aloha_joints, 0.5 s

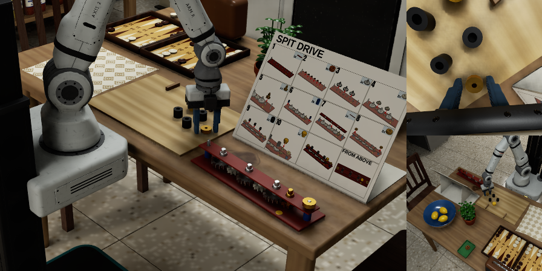R joints 31 18 136 0 27 -86, 364 -182 23, -1 0 -100, 83 -56 -1, 41. Torso joints 380. Base. Camera -783 -1266 920, 63 60 -50, 70 -71 3
[0.537, 0.306, 2.371, -0.005, 0.472, -1.505, 0.37, 0.380, 0.000, 0.000, 0.000]

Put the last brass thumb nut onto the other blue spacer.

[0.537, 0.306, 2.371, -0.005, 0.473, -1.505, 0.16, 0.380, 0.000, 0.000, 0.000]
